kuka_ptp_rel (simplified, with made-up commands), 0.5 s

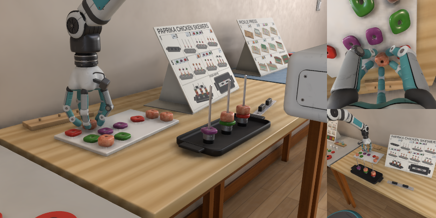R joints -5 65 63 0 52 -17, 739 58 33, 0 0 -100, 93 37 0, 43, tips 0 -30 146, 28 -9 147, 18 24 147, -17 24 146, -28 -9 147. Torso joints 780. Base. Camera 17 628 334, 61 -74 -29, -77 -63 0

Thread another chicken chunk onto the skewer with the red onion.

GRIP(30.6)
SET_thumb({thumb_x 0.0, thumb_y 7.5, thumb_z 0.0})
SET_index({index_x -7.9, index_y 2.4, index_z 0.1})
SET_middle({middle_x -4.4, middle_y -5.9, middle_z 0.1})
SET_ring({ring_x 3.9, ring_y -5.2, ring_z 0.1})
SET_little({little_x 7.3, little_y 2.0, little_z 0.1})
